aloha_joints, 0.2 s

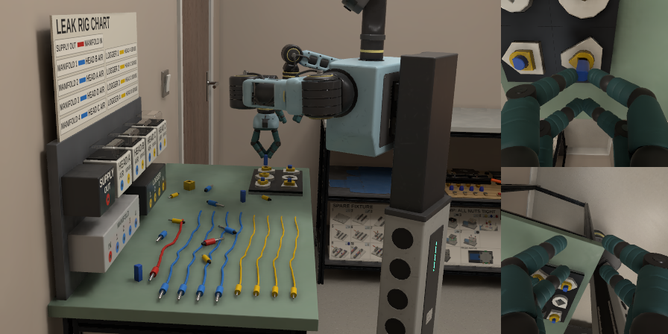R joints 77 61 -65 103 -94 104 -10, 472 -298 164, 0 0 -100, -65 -76 0, 34, tips 19 -25 131, 19 25 131, -19 25 131, -19 -25 131. L joints 86 -9 -92 64 -92 87 103, 452 -119 76, -1 0 -100, 86 50 -1, 8, tips 19 10 130, 19 -14 131, -19 -7 130, -19 4 130. Torso joints 707. Base. Camera -611 1530 542, 54 -80 -25, -82 -57 2
[1.502, -0.157, -1.609, 1.112, -1.611, 1.515, 1.800, 0.07, 0.019, 0.010, 0.130, 0.019, -0.014, 0.131, -0.019, -0.007, 0.130, -0.019, 0.004, 0.130, 1.344, 1.066, -1.139, 1.795, -1.633, 1.819, -0.167, 0.31, 0.019, -0.025, 0.131, 0.019, 0.025, 0.131, -0.019, 0.025, 0.131, -0.019, -0.025, 0.131, 0.707, 0.000, 0.000, 0.000]

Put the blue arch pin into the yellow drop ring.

[1.491, -0.157, -1.617, 1.108, -1.616, 1.504, 1.795, 0.00, 0.019, -0.003, 0.125, 0.019, 0.007, 0.121, -0.019, 0.012, 0.120, -0.019, -0.015, 0.119, 1.344, 1.066, -1.139, 1.796, -1.633, 1.819, -0.167, 0.31, 0.019, -0.025, 0.131, 0.019, 0.026, 0.131, -0.019, 0.025, 0.131, -0.019, -0.024, 0.131, 0.707, 0.000, 0.000, 0.000]
